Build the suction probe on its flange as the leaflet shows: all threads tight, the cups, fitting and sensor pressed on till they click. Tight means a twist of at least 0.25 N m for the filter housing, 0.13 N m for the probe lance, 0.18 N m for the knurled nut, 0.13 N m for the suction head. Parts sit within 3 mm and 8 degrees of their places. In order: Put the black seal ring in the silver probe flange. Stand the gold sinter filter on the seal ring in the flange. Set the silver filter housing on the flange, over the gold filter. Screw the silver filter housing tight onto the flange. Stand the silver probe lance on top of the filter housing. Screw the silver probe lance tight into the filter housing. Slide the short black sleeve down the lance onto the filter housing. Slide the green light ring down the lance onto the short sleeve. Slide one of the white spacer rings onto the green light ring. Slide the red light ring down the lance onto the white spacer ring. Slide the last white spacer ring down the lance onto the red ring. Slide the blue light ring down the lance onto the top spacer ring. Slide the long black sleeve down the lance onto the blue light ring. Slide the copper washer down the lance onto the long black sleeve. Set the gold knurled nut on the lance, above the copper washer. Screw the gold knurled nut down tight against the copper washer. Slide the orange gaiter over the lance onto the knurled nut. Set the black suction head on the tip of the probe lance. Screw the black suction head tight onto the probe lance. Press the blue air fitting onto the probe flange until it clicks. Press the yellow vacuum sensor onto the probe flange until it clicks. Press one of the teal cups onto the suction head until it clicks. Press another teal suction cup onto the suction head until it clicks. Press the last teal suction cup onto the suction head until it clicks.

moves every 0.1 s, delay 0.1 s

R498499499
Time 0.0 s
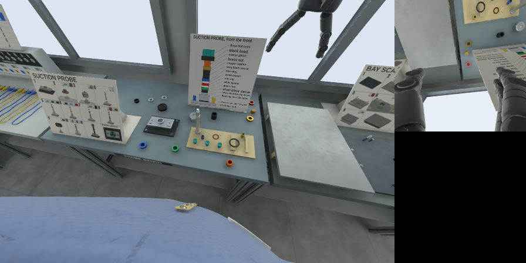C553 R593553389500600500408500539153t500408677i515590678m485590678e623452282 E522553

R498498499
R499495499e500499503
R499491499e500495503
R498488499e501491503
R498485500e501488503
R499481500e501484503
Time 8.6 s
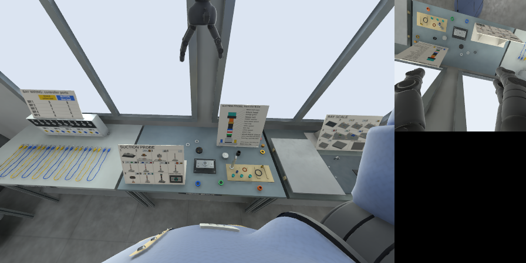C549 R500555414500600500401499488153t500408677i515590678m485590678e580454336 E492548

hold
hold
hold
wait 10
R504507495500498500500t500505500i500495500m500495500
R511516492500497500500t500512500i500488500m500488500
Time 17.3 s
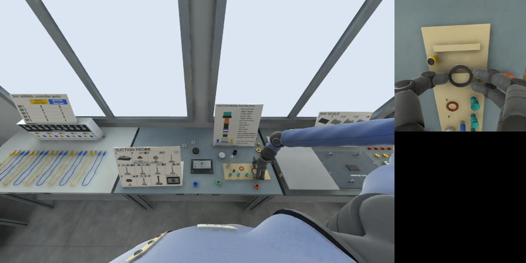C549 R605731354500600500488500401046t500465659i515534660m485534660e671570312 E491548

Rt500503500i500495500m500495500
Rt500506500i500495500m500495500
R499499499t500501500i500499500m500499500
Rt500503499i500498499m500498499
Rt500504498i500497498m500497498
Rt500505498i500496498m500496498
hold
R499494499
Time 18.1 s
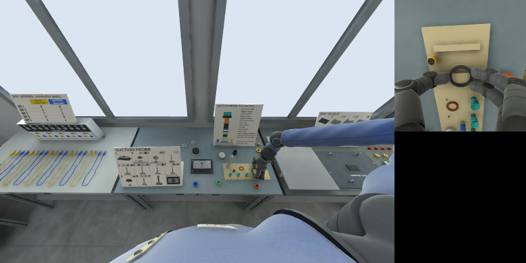C549 R605731354500600500488500401040t500468659i515530660m485530660e671570312 E491548

R499487499
R495484508
R488486521500499500500
R480490534
R474492540500498500500e477501534
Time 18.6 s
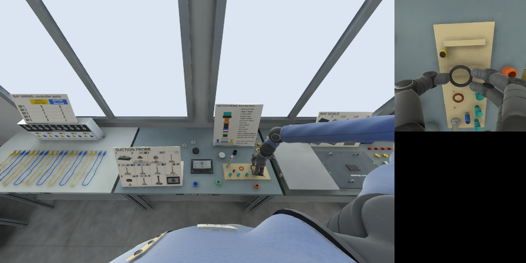C549 R602726360500600500488500401040t500468659i515530660m485530660e671569313 E491548

R469492542
R464490542500499499500
R461490538500499499500
R457490534500498500500
R454491528501498500500e467502534
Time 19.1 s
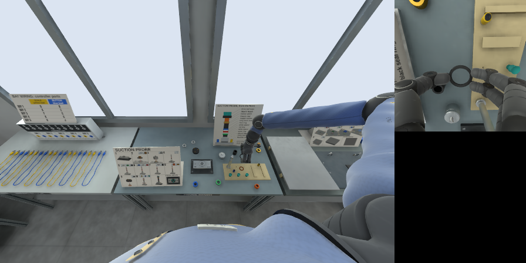C549 R584722381500600499491499400040t500468659i515530660m485530660e657570331 E491548

R450490524e465500534
R447490517501498500500
R446491509
R445492500500498499500
R445492494t500506498i500495498m500495498e465505525
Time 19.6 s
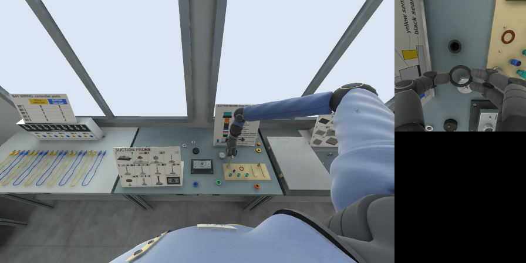C549 R558718391500600500494500400040t500468659i515530660m485530660e639571348 E491548

R445493488500499500500e467505522
R446495483500498500500e467506520
R448496477500498500500e467508518
R449497474e469509516
R451498471500499501500e467510515
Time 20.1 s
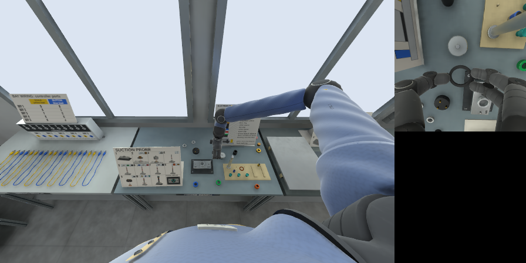C549 R530716384500600500497500400040t500468659i515530660m485530660e621574360 E491548

R454499470
R460500471
R467501474
R475502479499500500500
R481503483
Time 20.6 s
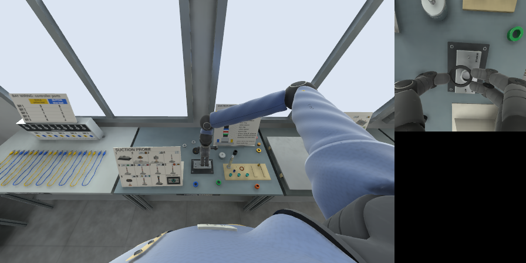C549 R510717370500600500497500400040t500468659i515530660m485530660e606579367 E491548

R489502490
hold
hold
hold
hold
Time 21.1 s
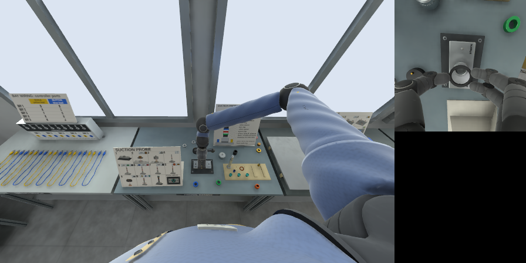C549 R506718367500600500497500400040t500468659i515530660m485530660e601581368 E491548

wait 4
R500499499
hold
hold
hold
R503504498502500500500
R506510498503500500500
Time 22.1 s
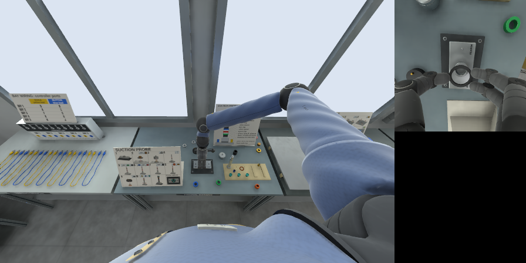C549 R506718367500600500497500400040t500468659i515530660m485530660e601581368 E491548

R505511497
R501509499
R499507499501500500500
R498507499e501504499
R499506499e501503499
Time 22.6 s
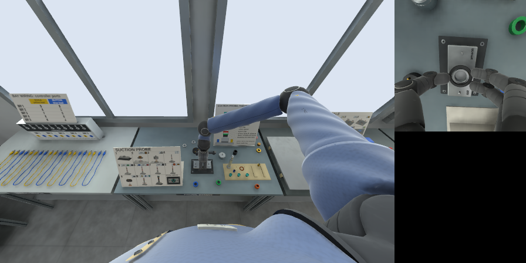C549 R508723367500600502497502400039t500468659i515530660m485530660e602585367 E491548

R499505499e501503499
R499503499e501503499
Re502502499
hold
hold
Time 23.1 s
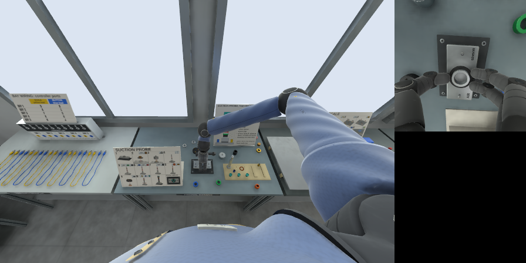C549 R508726367500600503497503400039t500468659i515530660m485530660e602586367 E491548

R499499499500501500500t500503499i500498500m500498500
R499499499500503500500t500500501i500499500m500499500
R500499499500504500500t500498500i500502500m500502500
R500498499500503500500t500497500i500503500m500503500
R499492499500502500500t500495500i500505500m500505500
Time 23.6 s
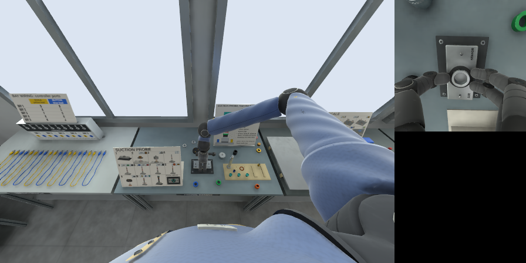C549 R508726367500600503493503400041t500467659i515530660m485531660e602587367 E491548

R499483499t500494504i500507505m500507505
R501473499t500496503
R504466500e511478501
R510459503e516471500
R518456504499501500500e523468496
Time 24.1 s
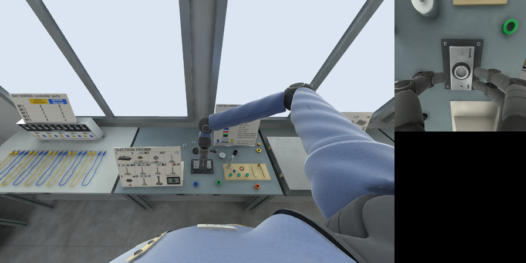C549 R509714367499600503492503400054t500461662i515538665m485538665e605581367 E491548

R527457506e533470490
R536461507499502499500t500503498i500496495m500495495
R543468507498502499500t500511496i500488495m500488495
R547473507t500502500i500499500m500498500
R551479506498501499500t500498500i500499499m500499499e548482472
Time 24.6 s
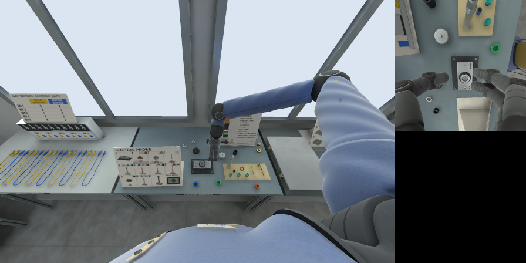C549 R527694371499600502489501401042t500467660i515531661m485531661e622565361 E491548

R552484505499502499500t500504499i500496499m500496499e546484470
R552488505499502499500t500498502i500494497m500494497e545487468
R552492504499502499500t500498501i500500499m500501499e541493467
R552495504t500504499i500497500m500497500e539494466
R553498504499502500500t500507496i500498500m500498499e536496465
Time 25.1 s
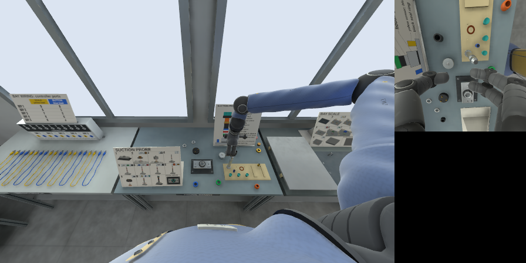C549 R554688374500600500487500401042t500465662i515529660m485529660e645558345 E491548

R554501506499502500500t500510495i500495498m500494498
R554502507499502499500t500501499i500499500m500499500
R553505507499501499500t500501499i500498499m500498499
R552507509499502499500t500499501i500500501m500501501e522501472
R551510511i500499500m500498500e518501476
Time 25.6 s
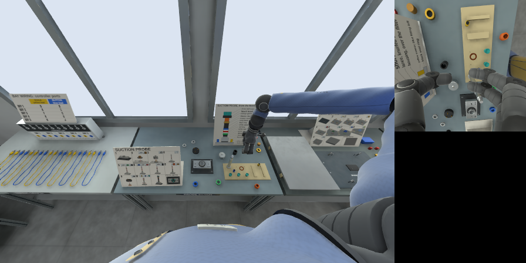C549 R583690377499600497484497401031t500473658i515526659m485526659e662557327 E491548

R551512514499502500500i500501501m500501501e514499481
R549515516
R547514520500502499500
R545518523
R541520527500501500500
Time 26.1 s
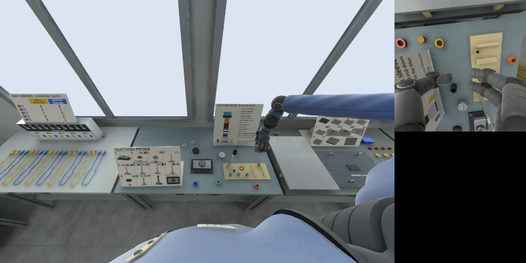C549 R609697386499600495481495402031t500473658i515526660m485526660e669557318 E491548

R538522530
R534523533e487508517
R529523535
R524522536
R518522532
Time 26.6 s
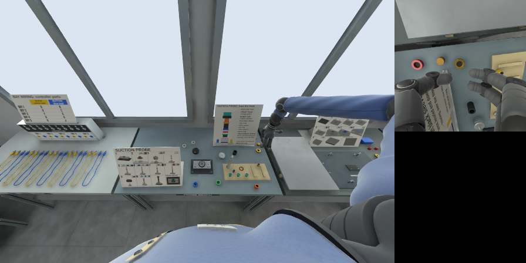C549 R628711403498600494480494402031t500473658i515526660m485526660e664562324 E491548

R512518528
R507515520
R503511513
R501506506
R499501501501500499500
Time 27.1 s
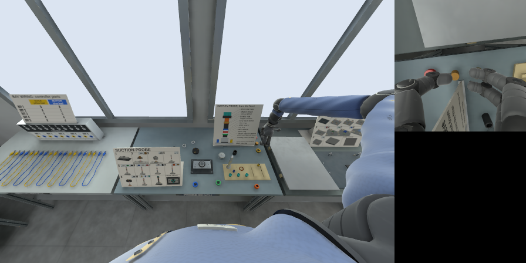C549 R634720415499600494480494402031t500473658i515526660m485526660e656568333 E491548

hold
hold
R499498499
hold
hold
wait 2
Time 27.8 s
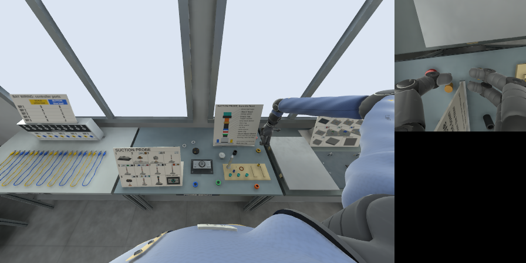C549 R634721415499600495480495402031t500473658i515526660m485526660e655569333 E491548

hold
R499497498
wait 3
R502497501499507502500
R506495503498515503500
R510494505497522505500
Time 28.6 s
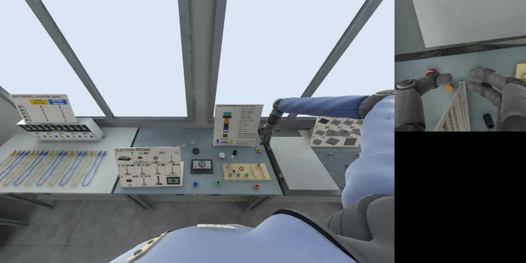C549 R634720415498600495477494403031t500473658i515526660m485526660e655569333 E491548

R511494507496527506500
R512494507495529505500
R510493507494529505500e490510509
R509494507494529504500
R508494507493529504500
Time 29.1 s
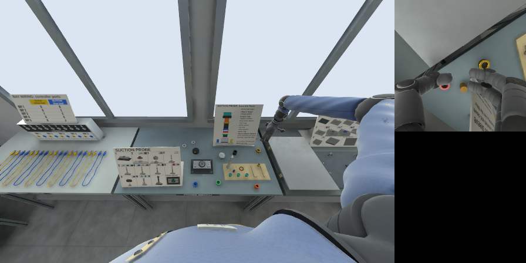C549 R640718419486599491436483425031t500473658i515526660m485526660e654573334 E491548

R508495506492529503500
R506495506491528503500
R504496507491528502500
R503496507490528502500
R502497505489528502500
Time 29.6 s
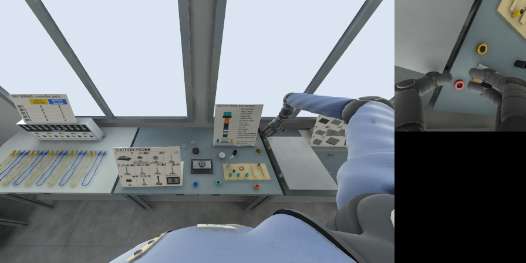C549 R643715423474596487409471471031t500473658i515526660m485526660e649578338 E491548

R499497505489527501500
R496498505488527501500e456517531
R494500504487527501500e449516534
R491499505486526501500e443519534
R487501503486526501500e441530530
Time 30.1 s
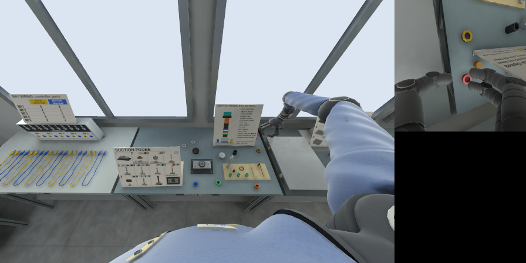C549 R643715427463591483409468525031t500473658i515526660m485526660e634585348 E491548

R481503502487523501500e447534521
R477507498488519501500
R475509495490513502500
R476510493493508503500
R477512492497503504500
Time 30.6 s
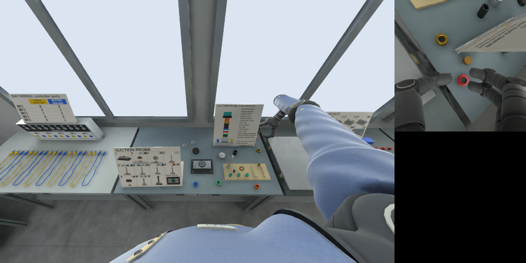C549 R635718429453586479427476564031t500473658i515526660m485526660e614596357 E491548

R479512492499500505500
R483510493501499504500
R487507494501498503500
R493502495
R496499495
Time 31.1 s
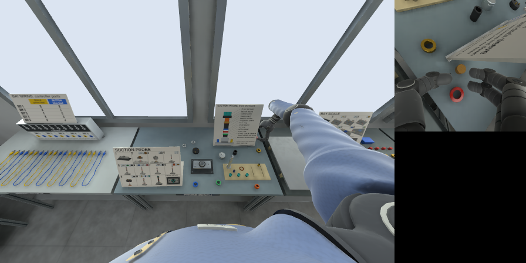C549 R625725428447581477429472565031t500473658i515526660m485526660e611601357 E491548

hold
hold
hold
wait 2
R497497496
hold
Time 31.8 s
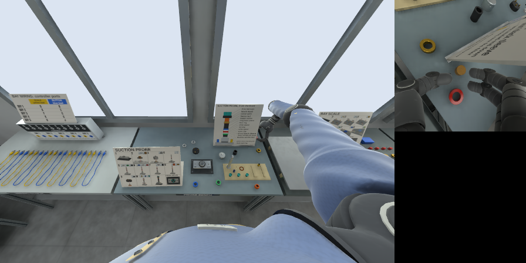C549 R625725427447581477429472565031t500473658i515526660m485526660e611601357 E491548

R498497496
hold
hold
R495500495
R493504493501500500500e493512498
R491506492
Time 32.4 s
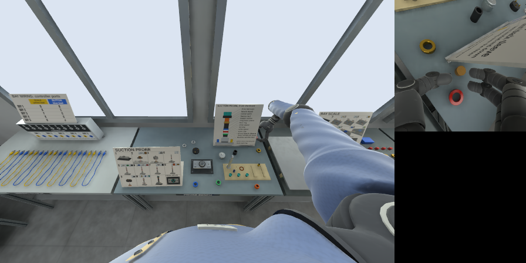C549 R624726427447581477429472565031t500473658i515526660m485526660e611601357 E491548

R490507492
R489507492
R490508491
R492506492
R493504493
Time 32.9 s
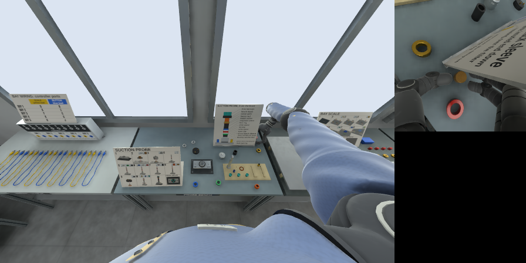C549 R620731424447581477429472564031t500473658i515526660m485526660e609605356 E491548

R495500495501500500500
hold
hold
Rt500504501i500496500m500496500
Rt500505501i500495500m500495500
Rt500505500i500495500m500495500
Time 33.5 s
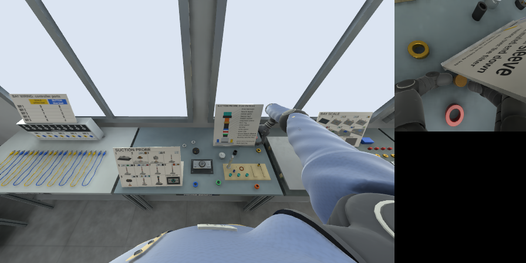C549 R619732424447581477429471564031t500473658i515526660m485526660e609607356 E491548

Rt500503500i500495500m500495500
Rt500503500i500495500m500495500
Rt500498500i500495500m500498500
Ri500495500m500500499
Ri500495500
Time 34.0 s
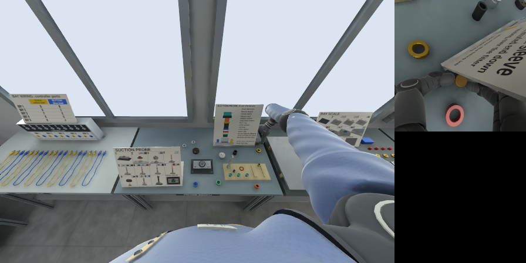C549 R619733424447581477429471564019t500478659i515518660m485520661e609607356 E491548

Ri500495500m500501500
Rt500499500i500495500
Ri500495500
Ri500495500
Rt500503500i500500499m500499500
